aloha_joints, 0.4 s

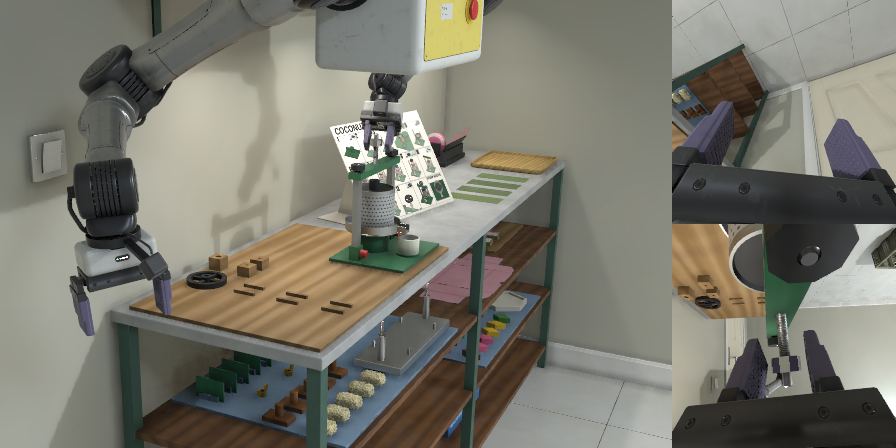R joints 26 87 -71 90 -47 63 -131, 274 -511 278, -16 64 -75, -96 -27 -2, 40. L joints 62 3 123 115 125 80 18, 168 516 228, -3 -9 -100, 53 84 -9, 94. Torso joints 671. Base. Camera -572 1347 668, 44 -85 -28, -89 -46 2
[1.085, 0.048, 2.143, 2.016, 2.174, 1.397, 0.306, 1.00, 0.449, 1.517, -1.233, 1.569, -0.821, 1.107, -2.279, 0.43, 0.671, 0.000, 0.000, 0.000]

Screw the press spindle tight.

[1.084, 0.048, 2.143, 2.016, 2.174, 1.397, 0.306, 1.00, 0.479, 1.605, -1.192, 1.629, -0.831, 1.154, -2.255, 0.47, 0.671, 0.000, 0.000, 0.000]
